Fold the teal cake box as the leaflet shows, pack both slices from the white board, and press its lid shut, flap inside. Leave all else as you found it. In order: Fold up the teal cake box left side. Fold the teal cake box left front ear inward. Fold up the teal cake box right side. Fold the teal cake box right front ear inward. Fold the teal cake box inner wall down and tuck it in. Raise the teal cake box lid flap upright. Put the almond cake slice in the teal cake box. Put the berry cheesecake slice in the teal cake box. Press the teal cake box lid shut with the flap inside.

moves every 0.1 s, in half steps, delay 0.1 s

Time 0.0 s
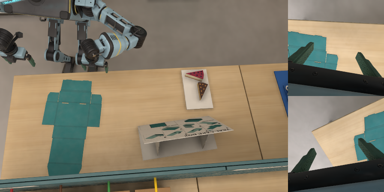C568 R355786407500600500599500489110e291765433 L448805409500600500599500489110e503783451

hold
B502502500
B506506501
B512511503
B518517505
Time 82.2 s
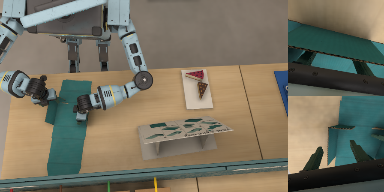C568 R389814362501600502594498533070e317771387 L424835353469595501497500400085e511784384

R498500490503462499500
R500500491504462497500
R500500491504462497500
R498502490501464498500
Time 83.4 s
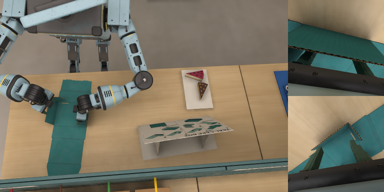C568 R389814357501600507537493593070e320770386 L424835353469595501497500400085e511784384

R498500490501462498500e505490496
R498502490502462496500e504494497
R500504491505464496500
R500502491505464496500
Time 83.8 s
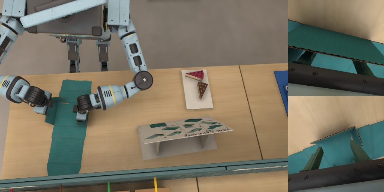C568 R389814356500600509509491599070e320768385 L424835353469595501497500400085e511784384

R502502492505464494500
R501502489505464491500
R501504489505464491500
R498504490506464492500
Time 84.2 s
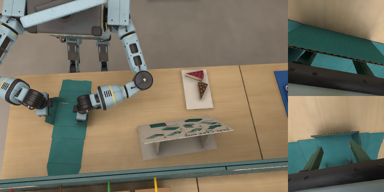C568 R389814354503599513481488598070e321769385 L424835353469595501497500400085e511784384

R500504491507464490500
R499504488507464490500
R499502488506464492500
R498500490506464492500
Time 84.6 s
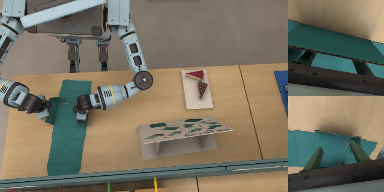C568 R389814352505598519455485588070e323770384 L424835353469595501497500400085e511784384

R498500490507464490500
R499502488507464490500
R501502489506464492500
R501504489506464492500
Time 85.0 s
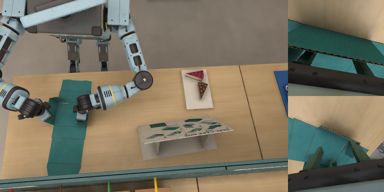C568 R389814351506597525432485571070e326770383 L424835353469595501497500400085e511784384

R499504488506464492500e515494492
R498504490506466492500e511482492
R500502491507464490500e511476492
R500502491507464490500
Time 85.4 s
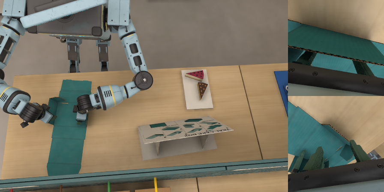C568 R389815349504595531414487550070e329767381 L424835353469595501497500400085e511784384

R500504491507464490500
R501506494506466492500e516492495 L497524501
R500510496506468489500e513484493
R499516497506470489500e512494495
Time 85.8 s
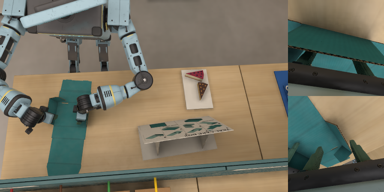C568 R390815348501593537403492524070e332765380 L424835353469595501497500400085e511784384

R498536499507472490500e514516498
R502552501507476490500e516528499
R509554500505484494500e518528500
R516548499502494496500e519524499
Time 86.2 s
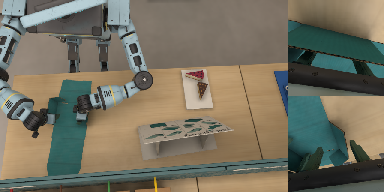C568 R390823348501591542400498505070e336770380 L424835353469595501497500400085e511784384

R527542500501498498500
R532536499
R530528498
R523520499
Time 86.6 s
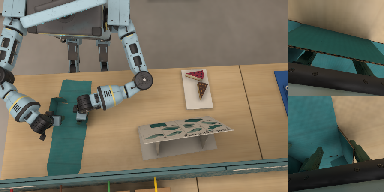C568 R396831348501590543400499503070e342774379 L424835353469595501497500400085e511784384

R513512500
hold
hold
R499502497
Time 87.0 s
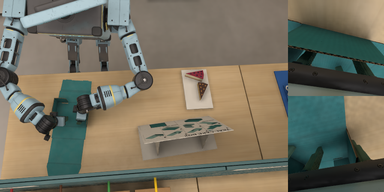C568 R398833349501591542400499503070e343774379 L424835353469595501497500400085e511784384

hold
R499508497
R501516498499500502500
R501520498500498504500
R503520499
R501522498501498503500
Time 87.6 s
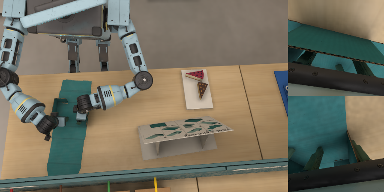C568 R398835348499591542400498502069e345775379 L424835353469595501497500400085e511784384

R501524498500498504500
hold
L497526501
hold
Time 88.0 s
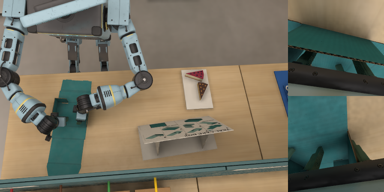C568 R398835348499591542400499501068e345775379 L424835353469595501497500400085e511784384

hold
R500526500 L501500498
L504494500502500501500
L507472499502500501500
R500524500 L508452502
L506434505501500498500
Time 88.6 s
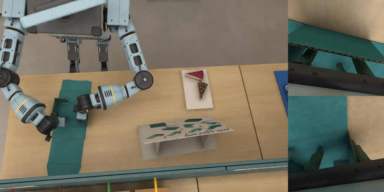C568 R398835348500591542400499501068e345775379 L425831353469595502497501400085e513782383

L508432511501500494500
L507440522502500492500
L502452530500500491500
L500470538501502489500
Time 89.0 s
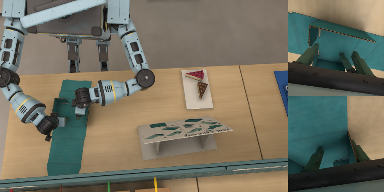C568 R398835348500591542400499501068e345775379 L426817358474596502497501400085e513775381

L494486546500502487525e488480489
L487492556500500487500e480482487
L479492566500500487500
L478496568500500487500
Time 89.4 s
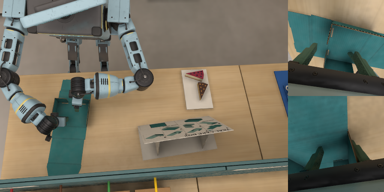C568 R398835348499591542400499501068e345775379 L424813369483598501497501400108e508772379

L475498566500500487500
L476502560499500488500
L477510553499500488500
L476522551498500490500
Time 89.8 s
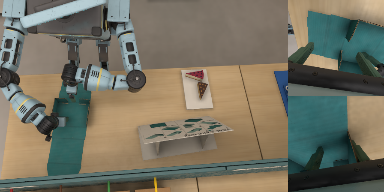C568 R398835348499591542400499501068e345775379 L419813384492600500497500400110e498771376

L476534551496500491500
L481544540496500491500
L489552526497502492500
L494560512
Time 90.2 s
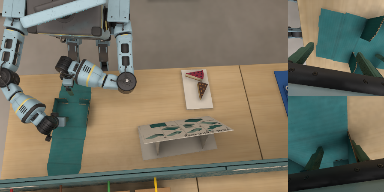C568 R398835348499591542400499501068e345775379 L414820394499600497497497400110e489775376

L494562508500500500500e494526508
L498554504
L500542500
L503524499
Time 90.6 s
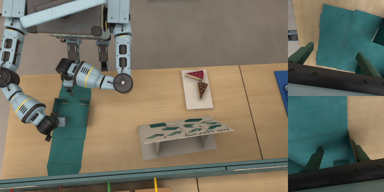C568 R398835348499591542400499501068e345775379 L414832396500600497497497400110e488780377

L501508498
hold
hold
L499502497
L498506495498500499500
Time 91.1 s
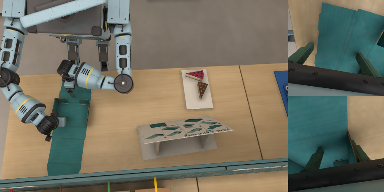C568 R398835348499591542400499501068e345775379 L414834396500600497497497400110e488781377

L497508494
L497506496
L499506497
hold
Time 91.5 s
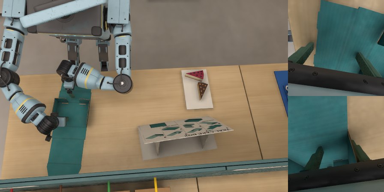C568 R398835348499591542400499501068e345775379 L413836395501600496496496400110e487782378

L499504497
L499504497
hold
hold
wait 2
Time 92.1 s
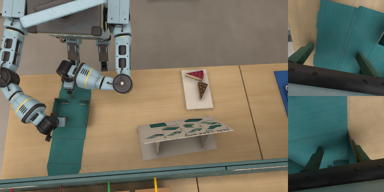C568 R398835348500591542400499501068e345775379 L413836395501600496496496400110e487782378

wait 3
L501500494499500502500
L500500491
L500500491
L500502491
L502502492
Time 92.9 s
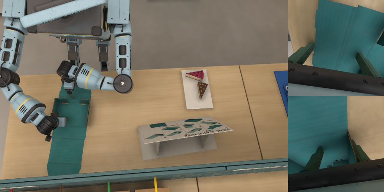C568 R398835348500591542400499501068e345775379 L413836394500600495497495400110e488782378

hold
L501500494
R500524500501502507500
L501502494
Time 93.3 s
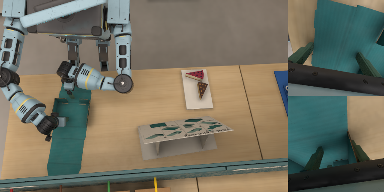C568 R398835348499590543400499501068e345775379 L413836394500600496496496400110e488782378

hold
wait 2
L502500492
L501500489
hold
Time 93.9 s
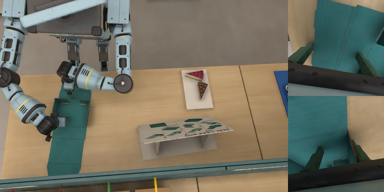C568 R398835348499590543400499501069e346775379 L413836394500600496496496400110e488782378

L498498490
L498496490
L498494490
L498492490
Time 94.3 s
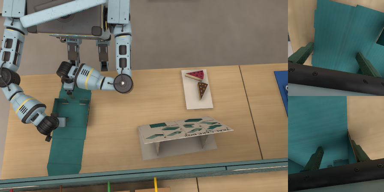C568 R399835348499590543400499501068e346775379 L413835394500600497496497400110e488781377

L498488490
L498484490
L500484491
L501484489
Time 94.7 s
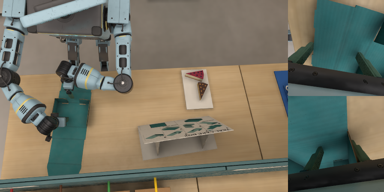C568 R399835348499590543400499501069e346775379 L413832394500600496496496400110e488780377

L501488489
L501492489
hold
hold
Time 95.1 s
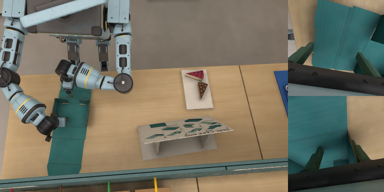C568 R399835348500590543400499501069e346775379 L413830393500600496496496400110e488779377

hold
L500496491
L498492490
L499488488
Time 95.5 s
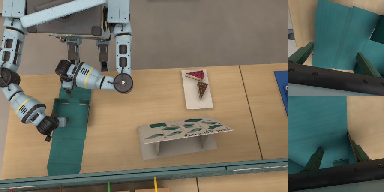C568 R399835348500590543400499501069e346775379 L413829393500600496496496400110e488778376

L498486486496500500500
L498484486
L498484486496498500500
L501484485
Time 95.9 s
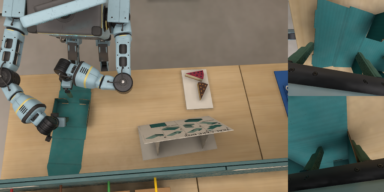C568 R399835348500590543400499501069e346775379 L413826392501600495496495400110e487776376

L501482485495498502500
L502482483
L502482483493500501500
L499482484
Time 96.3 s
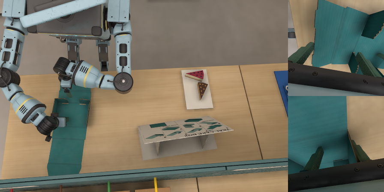C568 R399835348500590543400499501069e346775379 L413821390500600492497492400110e488774375

L499480484494500499500
L499480484493500501500
L500482482493500501500
L499484484
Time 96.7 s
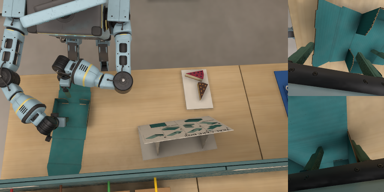C568 R399835348500590543400499501069e346775379 L413817388500599489496489401110e487771375

L498486486494500499500
L498492490
L499496493
hold
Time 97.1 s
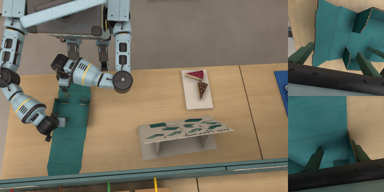C568 R399835348500590543400499501069e346775379 L412815387500599486496486401110e487769374

hold
L499496493493500501500
L497492492487500502500
L498488490483498502500e496472495
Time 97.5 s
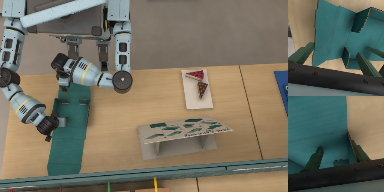C568 R399835348500590543400499501069e346775379 L412814386500598482496482402110e486768374

L499484488481498501500e494460495
L499482484479500501500e491458495
L499482484481500501500e490458497
L501482485481500501500e492458498
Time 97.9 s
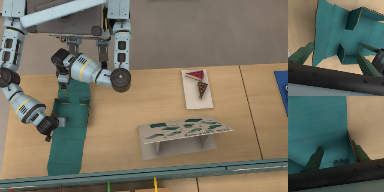C568 R399835348500590543400499501069e346775379 L412810385499595469497469405110e485759373

L503482486481500501500e491460500
L503482486482500500500e491462500
L500484487485500499500e488464501
L500492491e496480500
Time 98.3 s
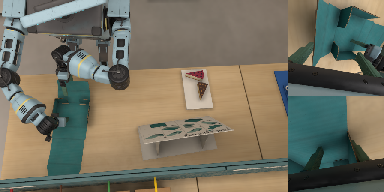C568 R399835348500590543400499501069e346775379 L412806382499590457497457410110e483751373

L501498494497500501500e500492500
hold
hold
hold
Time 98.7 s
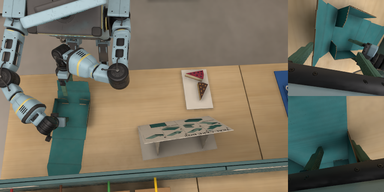C568 R399835348500590543400499501069e345775379 L412805382499590456497456410110e483750373

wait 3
L500502496
hold
hold
L499502488
L499500481
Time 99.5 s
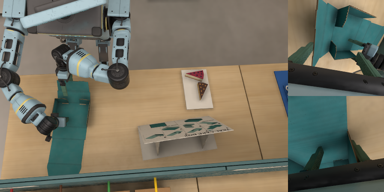C568 R399835348500590543400499501069e345775379 L412805382499590456497456410110e483750373

L499500477
L499498472500500500494
L499498472
L499500477500500500486
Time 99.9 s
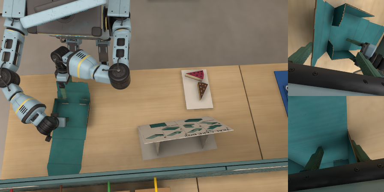C568 R399835348500590543400499501069e345775379 L412805377499590456497456410104e485750373

L501504480
L500506482500500500490
L501506480
L501504480498500499489
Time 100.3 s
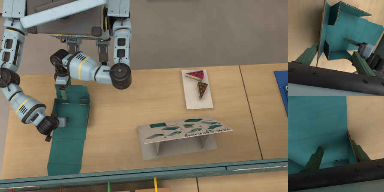C568 R399835348500590543400499501069e345775379 L412805374499590457496457410085e486750373

L500504482
L499504484499500502490
L500506482
L501506480500500500492
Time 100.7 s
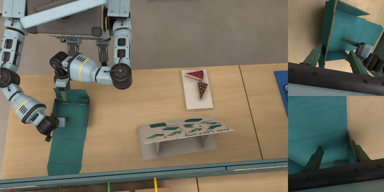C568 R399835348500590543400499501069e345775379 L412806371498590456497456410064e487751373

L501506480
L500506482500500500494
L502506483
L501504485
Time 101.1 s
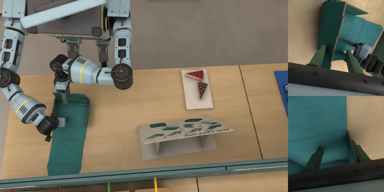C568 R399835348500590543400499501069e345775379 L412807367499590456497456410050e488751373

L502504488
L501502489
L500502491
hold
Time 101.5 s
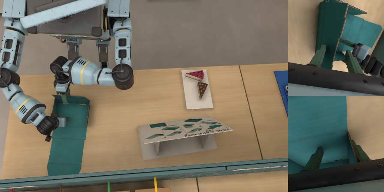C568 R399835348500590543400499501069e345775379 L412807365499590456497456410051e488752373

hold
hold
L498502495
L498502490
L500504487
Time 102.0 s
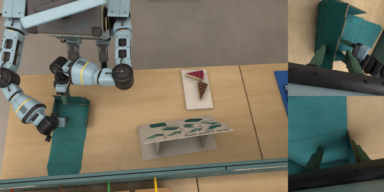C568 R399835348500590543400499501069e345775379 L412807365499590456497456410051e488752373

L501506485503500499500
L500508487504500500500
L500508487
L500508487504500500500
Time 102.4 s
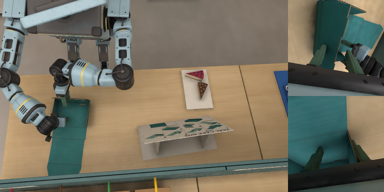C568 R399835348500590543400499501069e345775379 L412808363499591458497458409051e489752373

L500510487
L500512487503498499500e500498500
L500512487504498500500
L500512487504500500500
